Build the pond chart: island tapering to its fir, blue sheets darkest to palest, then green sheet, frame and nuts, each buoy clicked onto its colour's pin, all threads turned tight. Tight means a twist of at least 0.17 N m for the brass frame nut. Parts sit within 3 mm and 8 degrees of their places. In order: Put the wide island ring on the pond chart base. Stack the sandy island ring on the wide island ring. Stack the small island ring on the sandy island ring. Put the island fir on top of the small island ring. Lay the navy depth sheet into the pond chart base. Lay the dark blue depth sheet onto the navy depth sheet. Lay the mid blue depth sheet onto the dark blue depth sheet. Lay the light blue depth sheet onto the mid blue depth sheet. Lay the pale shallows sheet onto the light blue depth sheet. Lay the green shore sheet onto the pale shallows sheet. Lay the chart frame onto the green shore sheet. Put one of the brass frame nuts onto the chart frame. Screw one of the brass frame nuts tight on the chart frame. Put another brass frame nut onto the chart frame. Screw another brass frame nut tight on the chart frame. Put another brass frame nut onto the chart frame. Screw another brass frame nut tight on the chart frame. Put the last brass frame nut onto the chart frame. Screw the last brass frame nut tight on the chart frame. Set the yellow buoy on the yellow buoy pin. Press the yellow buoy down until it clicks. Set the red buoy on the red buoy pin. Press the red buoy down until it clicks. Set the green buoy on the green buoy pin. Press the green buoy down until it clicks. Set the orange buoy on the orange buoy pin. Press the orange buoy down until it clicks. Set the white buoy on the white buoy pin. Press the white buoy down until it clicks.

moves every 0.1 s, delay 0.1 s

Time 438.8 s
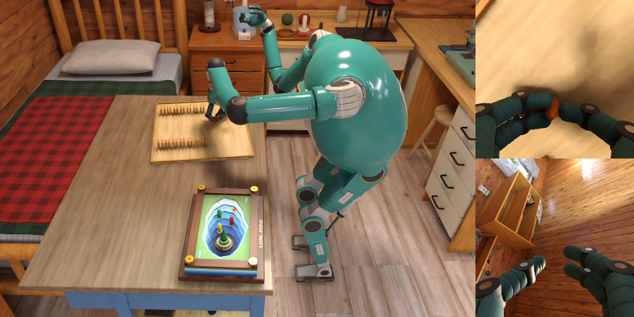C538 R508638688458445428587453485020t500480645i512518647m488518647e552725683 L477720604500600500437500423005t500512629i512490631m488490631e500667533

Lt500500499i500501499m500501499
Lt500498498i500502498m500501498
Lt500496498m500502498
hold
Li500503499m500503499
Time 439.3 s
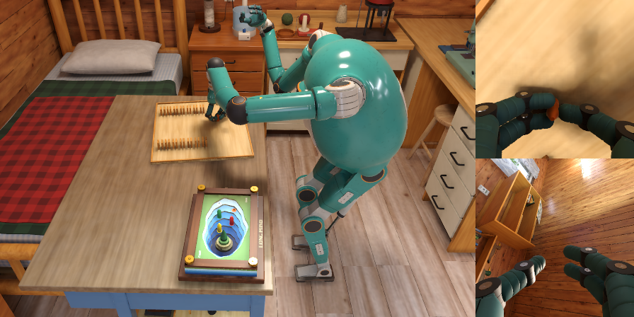C538 R508638688458445428587453485020t500480645i512518647m488518647e552725683 L477720604500600500437500423002t500511629i512492630m488492630e500667533

hold
hold
Lt500497498i500503498
hold
hold
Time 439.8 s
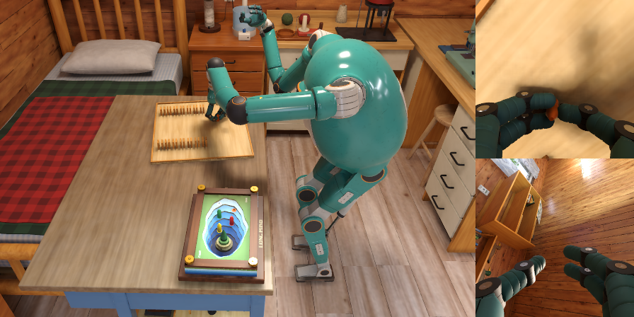C538 R508638688458445428587453485020t500480645i512518647m488518647e552725683 L477720604500600500437500423001t500511629i512493631m488493630e500667533

L500495500
L500489499
L501481494500501500500
L501477485500504500500
L503484468500508500500
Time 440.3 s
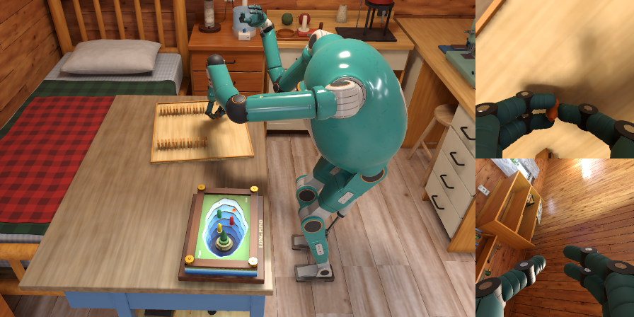C538 R508638688458445428587453485020t500480645i512518647m488518647e552725683 L477716603500600500436500423001t500510629i512493630m488493630e500664532

L505494451500512500500
L506498442500514500500
L506498440500515500500
L507496440499516499500
L507494441499516499500
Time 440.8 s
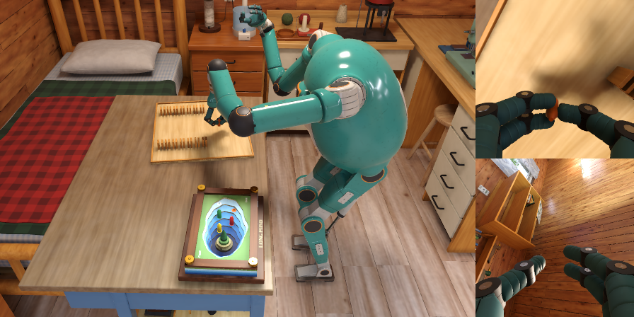C538 R508638688458445428587453485020t500480645i512518647m488518647e552725683 L479711577499600501421500439001t500510629i512493630m488493630e504662507

L507491442500515499500
L506489442500515500500
L506487442499516500500
L507485443499516499500
L507483443500516499500
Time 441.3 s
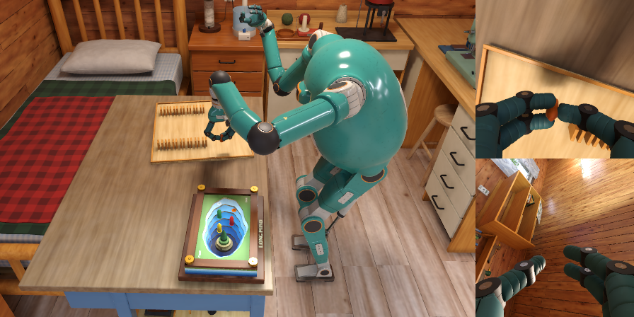C538 R508638688458445428587453485020t500480645i512518647m488518647e552725683 L483706545499600500406499465001t500510629i512493630m488493630e519657480

L508483444500516499500
L508486442499517500500
L509489442499517500500
L510494442500516500500
L510498441500515499500
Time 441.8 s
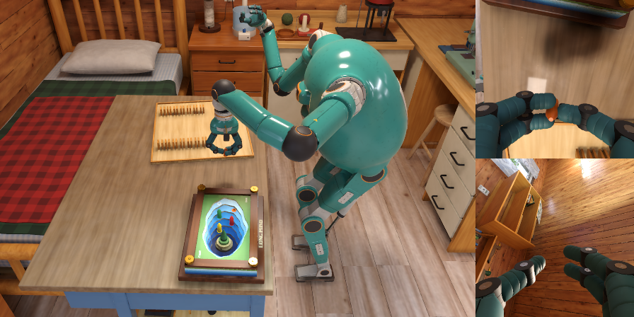C538 R508638688458445428587453485020t500480645i512518647m488518647e552725683 L488698514499600500400499495001t500510629i512493630m488493630e541648462

L511504442500514499500
L512510444500513500500
L512513447499512500500
L511512451499511500500
L508510464500508500500
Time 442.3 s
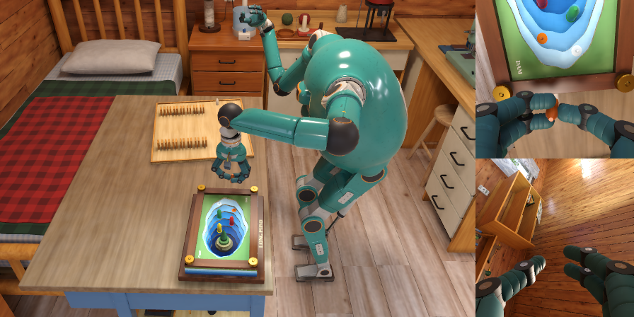C538 R508638688458445428587453485020t500480645i512518647m488518647e552725683 L494701483500600500402500520001t500510629i512493630m488493630e563636455

L505507475500505500500
L502504488500503500500
L501501497
hold
hold
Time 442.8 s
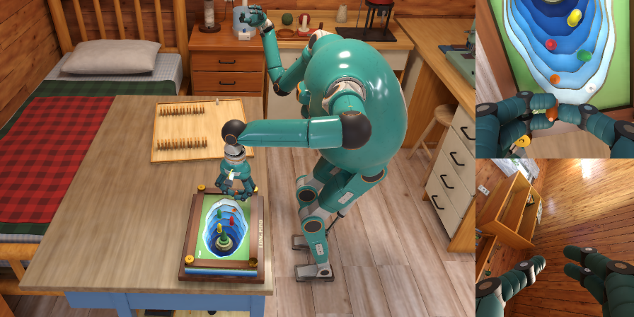C538 R508638688458445428587453485020t500480645i512518647m488518647e552725683 L497704471500600500404500529001t500510629i512493630m488493630e568632455

L500500500
L499502498
L499504497
L499504497500500499500
L498504497
L498504496499500499500
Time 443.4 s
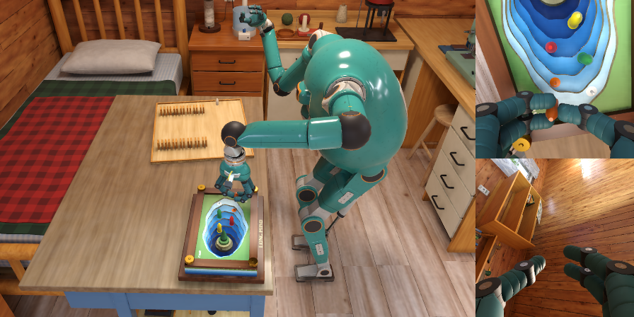C538 R508638688458445428587453485020t500480645i512518647m488518647e552725683 L496705470501600500404500529001t500510629i512493630m488493630e568633455

L499504496
L499504497500500499500
L499505497
L499505497500500499500
L499505497
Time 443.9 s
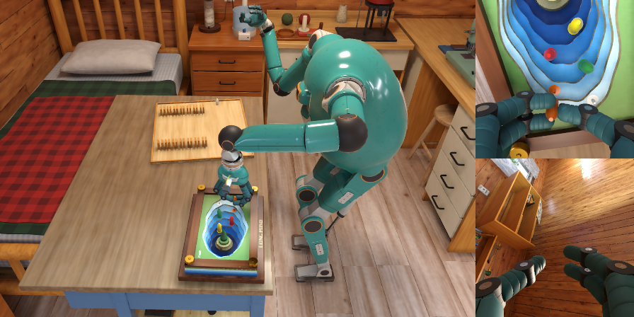C538 R508638688458445428587453485020t500480645i512518647m488518647e552725683 L495707468502600500404502529001t500510629i512493630m488493630e566635455

L498505497
L498504497
L499505498
L500506500
L500506500
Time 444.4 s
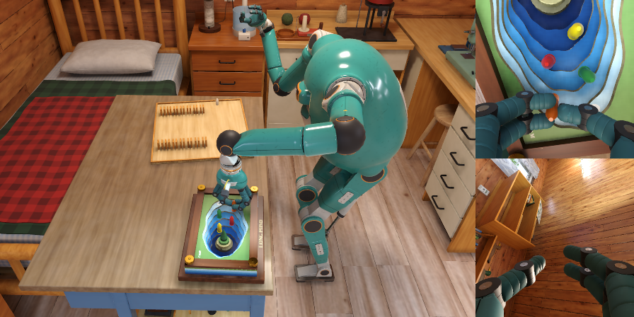C538 R508638688458445428587453485020t500480645i512518647m488518647e552725683 L495710467503600499404503529001t500510629i512493630m488493630e565636455

L500505500500500499500
hold
hold
Lt500497499m500503499
Lt500498499i500501499m500501499
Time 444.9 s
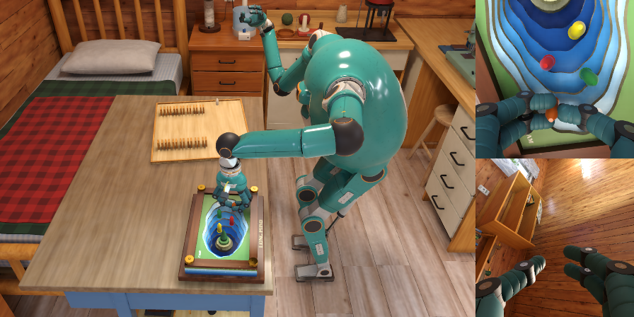C538 R508638688458445428587453485020t500480645i512518647m488518647e552725683 L495712467503600499404504529000t500510628i512493630m488493630e564637455

Lt500502500i500496500m500497500
L501502500t500506501i500492501m500492501
Li500492501m500492501
Lt500505501i500493501m500493501
Li500497500m500496500
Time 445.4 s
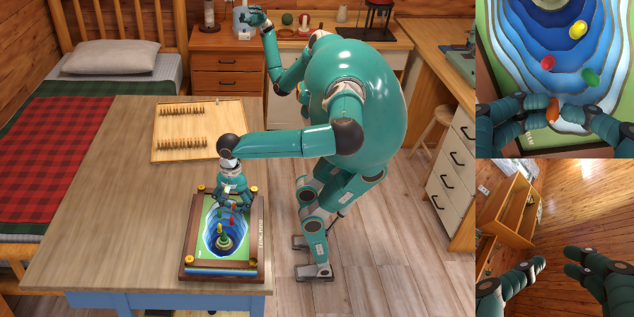C538 R508638688458445428587453485020t500480645i512518647m488518647e552725683 L495712467504600499404504529012t500515629i512486630m488487630e564637455

Lt500501500m500499500
hold
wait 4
L500494500
L500486500
L502483499500500502500
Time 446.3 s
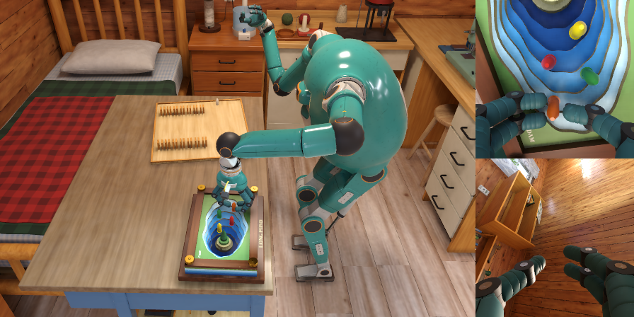C538 R508638688458445428587453485020t500480645i512518647m488518647e552725683 L495710467504600499404504529016t500517629i512484630m488485630e565637455

L504484498500500504500
L504489498
hold
hold
L500500500t500498500i500501500m500501500
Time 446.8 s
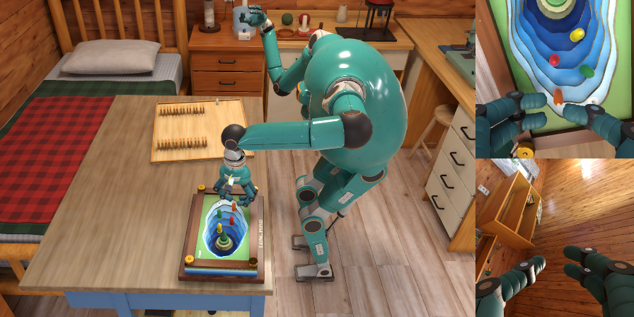C538 R508638688458445428587453485020t500480645i512518647m488518647e552725683 L496705466500600499404500529016t500517629i512484630m488485630e569632455

L501500500500500501500t500495500i500505500m500505500
hold
L500500500500500500500t500496500i500505500m500505500
Lt500497500i500505500m500505500
Lt500497500i500505500m500505500
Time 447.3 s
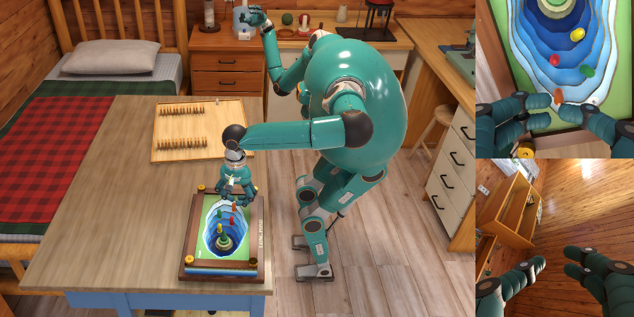C538 R508638688458445428587453485020t500480645i512518647m488518647e552725683 L496705466499600500404500529005t500512629i512489630m488490630e569632455

Lt500497500i500505500m500505500
Lt500496500i500504500m500504500
Lt500496500i500503500
L500503500t500500499i500501500m500501500
L500506500t500496497i500504498m500504498
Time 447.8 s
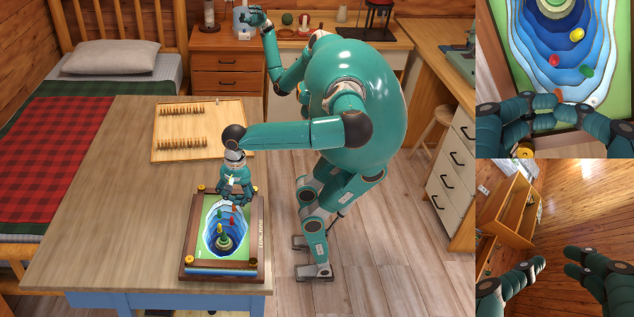C538 R508638688458445428587453485020t500480645i512518647m488518647e552725683 L496705466499600500404499529000t500507629i512495631m488495631e569632455

L500509500t500491494i500508495m500508495
L500509500t500487491i500512493m500512493
L501510500t500489493
L501513500
L501513500i500508495m500508495
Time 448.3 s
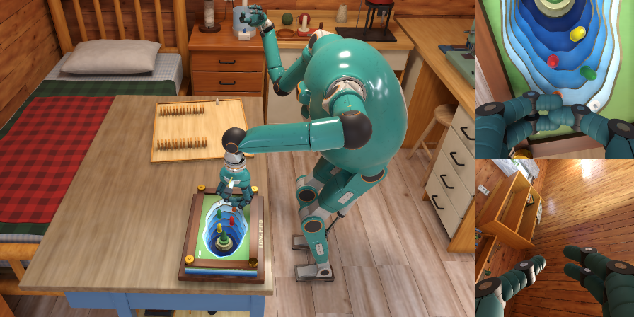C538 R508638688458444428587453485020t500480645i512518647m488518647e552725682 L496707466498600499404499529000t500503624i512499628m488499628e568633455

Lt500492496i500507496m500507496
hold
Lt500493497
L502511499i500506497m500506497
L502505499t500494497
L502497500i500505497m500505497
L500490506
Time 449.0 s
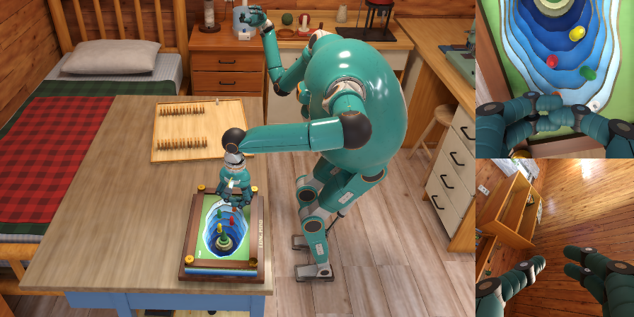C538 R508638688457445428587453485020t500480645i512518647m488518647e553725682 L496707466499600499404499529000t500503624i512499627m488500627e568633455

L497485515t500495496i500504497m500504497
L492490531500499500500t500498498i500501498m500501498
L488500546t500507501i500492501m500492501
L485507554500499500500t500515504i500484503m500484503e469521502
L485508556500498500500t500516505i500483504m500484504e464523505
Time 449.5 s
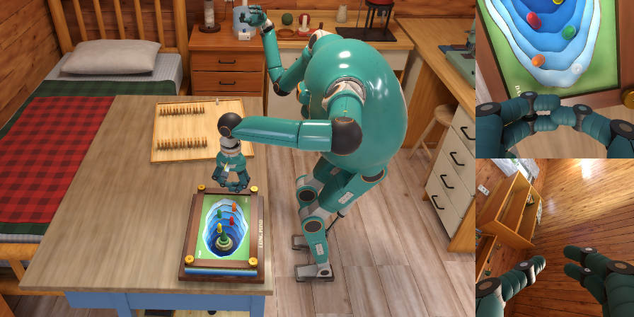C538 R508638688458445428587453485020t500480645i512518647m488518647e552725683 L492704482499600500404500528000t500506625i512495628m488496628e563637455

L486506557t500510503i500489502
L488507557500498500500i500496501m500496501
L489507557t500500501
L490506557500499500500t500499500i500501500
L491506557500499500500m500501500
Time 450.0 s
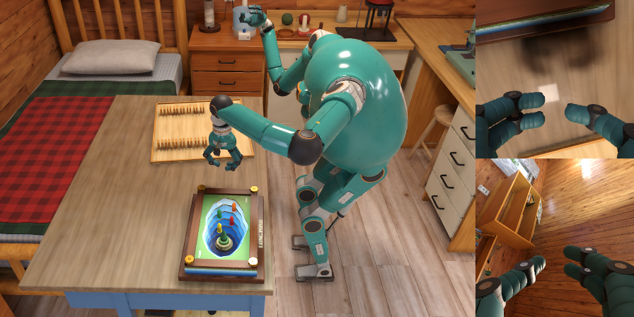C538 R508638688458445428587453485020t500480645i512518647m488518647e553725682 L485708513499600499403500525020t500519629i512482631m488483631e542650461

L491506558501498500500t500499500e459516531
L492506557i500501500
L492506557500499500500i500501500
L493505558500499500500t500499500i500501500m500501500
L493505558i500501500
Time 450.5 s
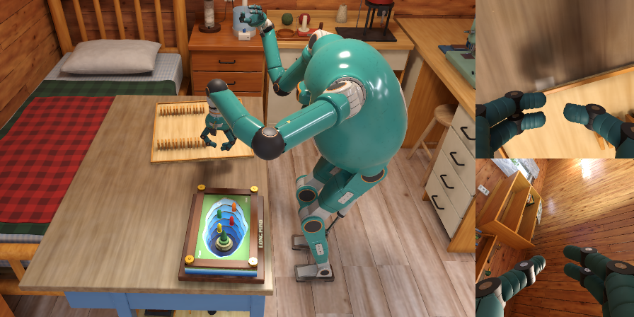C538 R508638688458445428587453485020t500480645i512518647m488518647e552725683 L481711545500600499403500522017t500518629i512483631m488483631e520660478

L494504558500499501500t500499500i500501500
L494504558500498501500
L494503558
L495503558501499500500
L496502558501499500500
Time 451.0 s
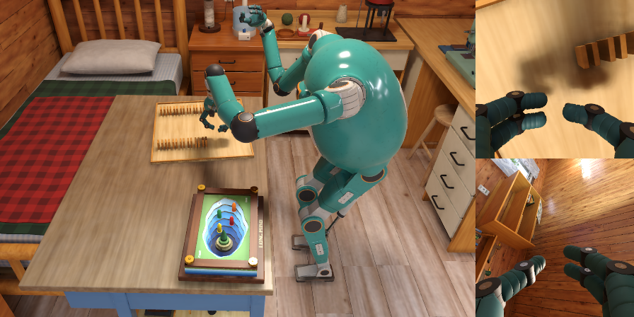C538 R508638688458445428587453485020t500480645i512518647m488518647e552725683 L477713576500600499402500520016t500517629i512484631m488484631e505664505

L496501558
L497500558500499501500
L498499559
L499497559501499501500
L499496558501499501500
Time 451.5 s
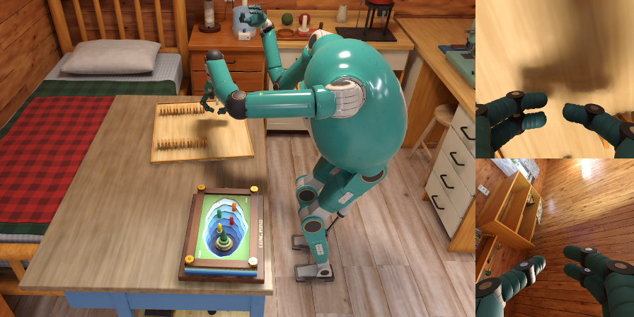C538 R508638688458444428587453485020t500480645i512518647m488518647e552725682 L475713608500600499402500518016t500517629i512484631m488484631e500663536

L500497555500499500500
L500497550500499500500
L500497539
L500498527501499501500
L499499514
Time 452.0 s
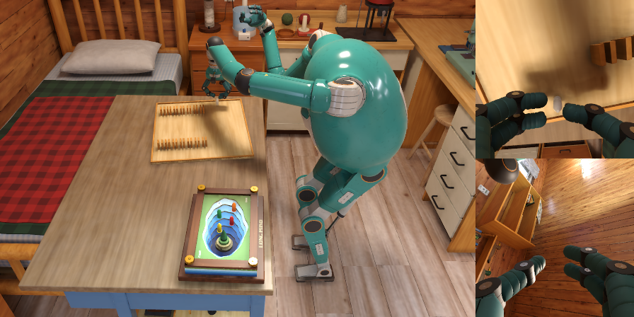C538 R508638688458444428587453485020t500480645i512518647m488518647e552725682 L475711634500600499401500517016t500517629i512484631m488484631e507658566

hold
hold
L500500500
hold
L499507501
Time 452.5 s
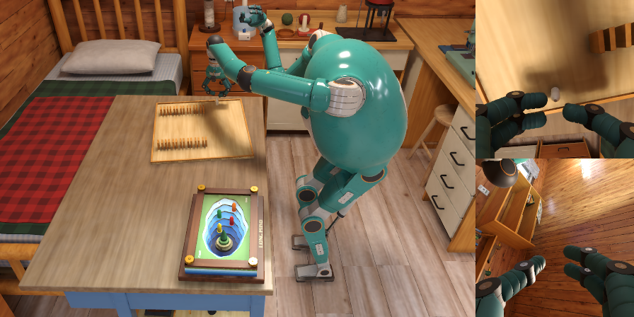C538 R508638688458445428587453485020t500480645i512518647m488518647e552725682 L475711637500600500401500516016t500517629i512484631m488484631e510658571

L497517501
L498522501
L499519500
L500511500
hold
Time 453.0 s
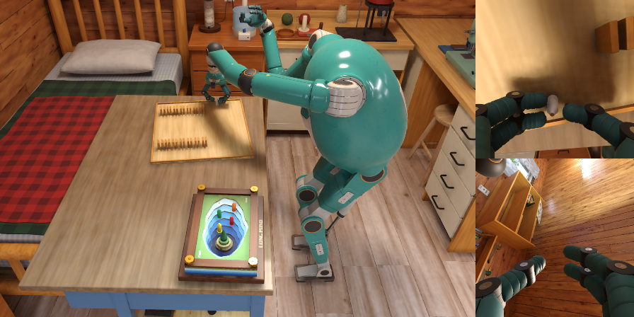C538 R508638688458445428587453485020t500480645i512518647m488518647e552725683 L474719637500600500401500516016t500517629i512484631m488484631e510661572

L500501500
Lt500499500i500502500m500502500
Lt500496500i500505500m500506500
Lt500495500i500505500
L500500500i500505500m500506500
Lt500496500i500505500m500506500
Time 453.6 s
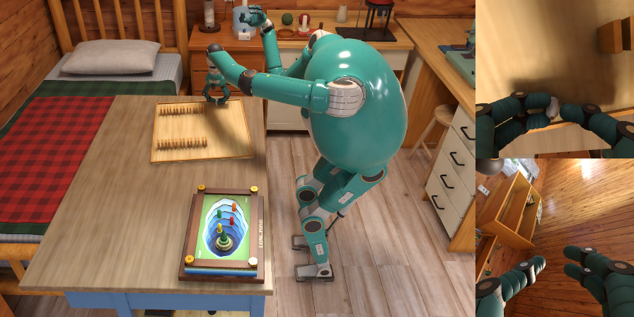C538 R508638688458445428587453485020t500480645i512518647m488518647e552725683 L474720637499600500401500516007t500513629i512489631m488489631e510662572

Lt500497500i500505500m500506500
Lt500501499i500501499m500501499
Lt500499498i500501498m500501498
Lt500497497i500502497m500502497
Li500502499m500502499
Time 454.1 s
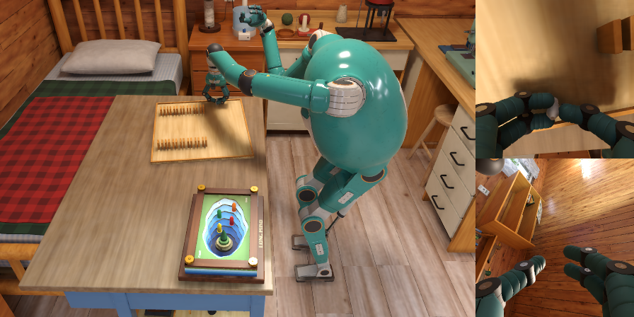C538 R508638688458445428587453485020t500480645i512518647m488518647e552725683 L474720637499600500401500516003t500512629i512491630m488493630e510662572

L500501500i500503499
Lt500497499
Lm500502499
hold
Li500503499
hold
L500496500
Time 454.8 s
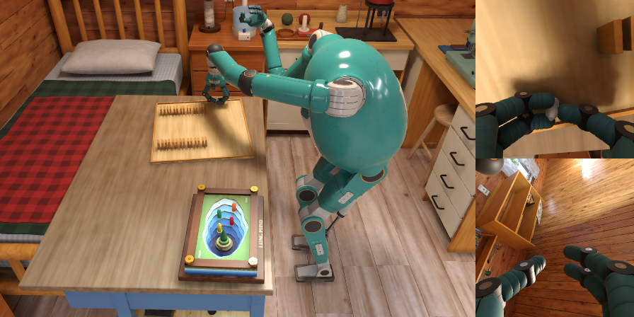C538 R508638688458445428587453485020t500480645i512518647m488518647e552725683 L474720637499600500401500516001t500511628i512492630m488493630e510662572

L500491500
L500484495
L500478489500499500500
L499483473500497500500
L500493455500495499500
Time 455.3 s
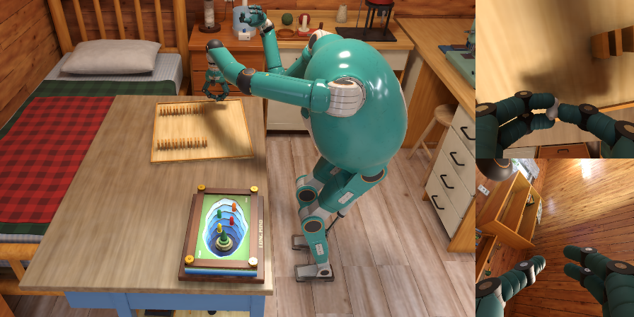C538 R508638688458445428587453485020t500480645i512518647m488518647e552725683 L474714635499600500401499515001t500511628i512492630m488493630e508659568

L499501443500494499500
L500502440500493500500
L501502439500493500500
L502500439500493499500
L502498441500494499500
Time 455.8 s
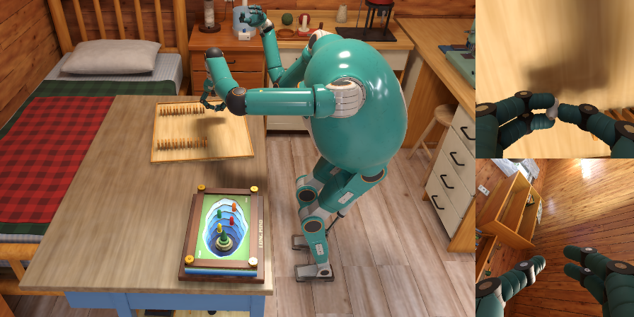C538 R508638688458445428587453485020t500480645i512518647m488518647e552725683 L474712606499600500400499504001t500511628i512492630m488493630e500662536

L503496440499494499500
L505494440499494499500
L506493441500493499500
L507492442500494499500
L507491441499494499500
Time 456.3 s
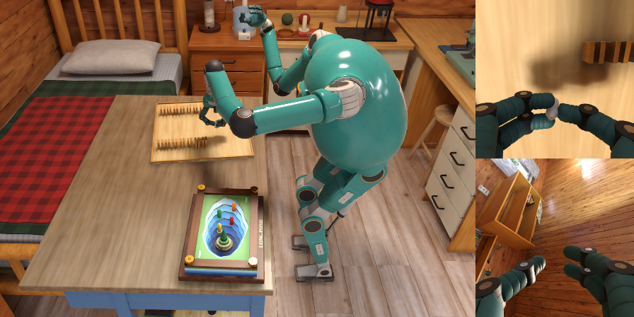C538 R508638688458445428587453485020t500480645i512518647m488518647e552725683 L477710574499600501400499492001t500511628i512492630m488493630e505662505

L507490442499494499500
L507489442500494500500
L508488442500494500500
L509488442499494499500t500498500i500504498m500503499
L508489442499494499500
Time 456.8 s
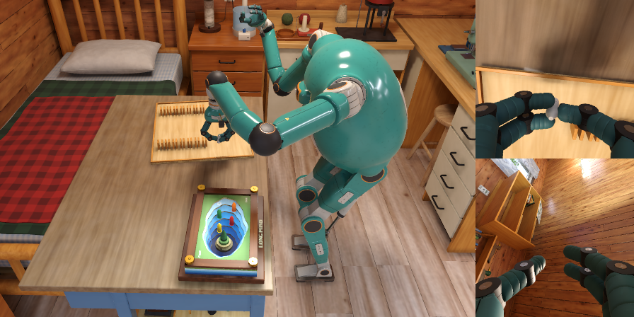C538 R508638688458445428587453485020t500480645i512518647m488518647e552725683 L481704542499600501402499481001t500511628i512492630m488493630e520657478

L506491443500494500500
L505492442500493500500
L504494441500493499500t500496498
L501497441499493499500
L499501441499492500500
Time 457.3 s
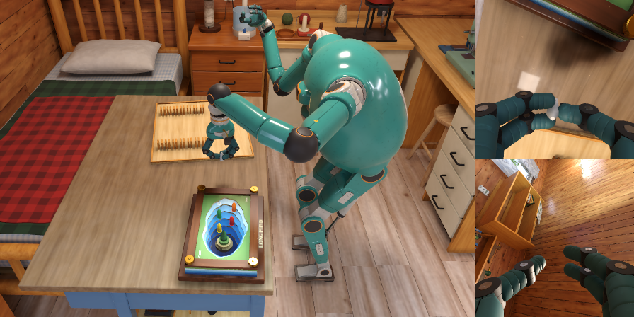C538 R508638688458445428587453485020t500480645i512518647m488518647e552725683 L484699510500600500405500469001t500511629i512492630m488494630e541649461

L495506444500491500500
L493510448500491500500
L493510459499493500500
L494507470499495500500
L496504484
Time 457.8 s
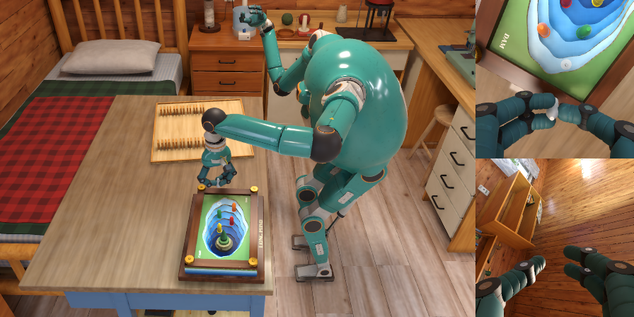C538 R508638688458445428587453485020t500480645i512518647m488518647e553725683 L482702481500600500411500455000t500511629i512492630m488494630e553644456

L499502494
hold
hold
hold
L500501499
L501502497
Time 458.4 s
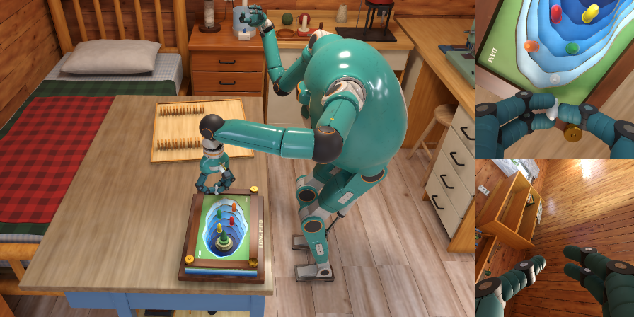C538 R508638688458445428587453485020t500480645i512518647m488518647e552725683 L481704477500600500412500453000t500511629i512492630m488494630e553645456

L502503496
L502503496
L502503496
L502503496500499500500
L502504496
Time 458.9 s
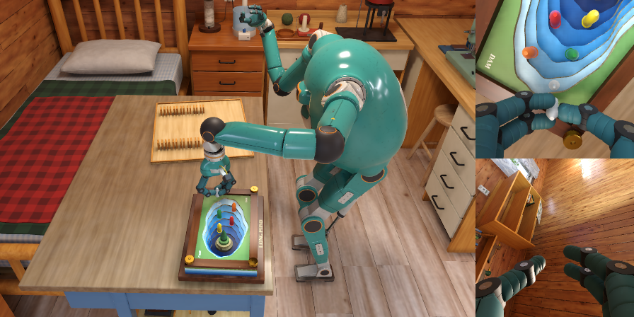C538 R508638688458445428587453485020t500480645i512518647m488518647e552725683 L482705475500600500412500453000t500511629i512492630m488494630e554644456

L502504496
L502504496
L502504497
L502505497
L501505498
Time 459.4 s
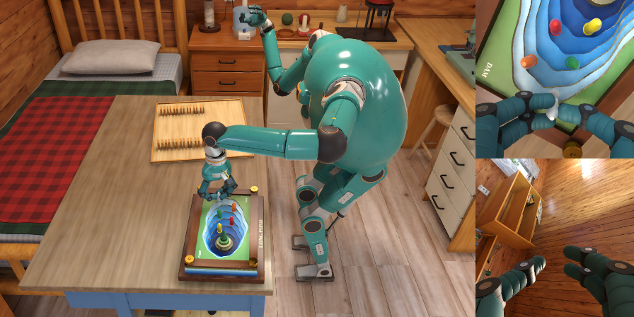C538 R508638688458445428587453485020t500480645i512518647m488518647e552725683 L483707473500600500412500452000t500511629i512492630m488494630e555644456

L500505499
L500505500
L500505500
L500503500
L500501500501500500500
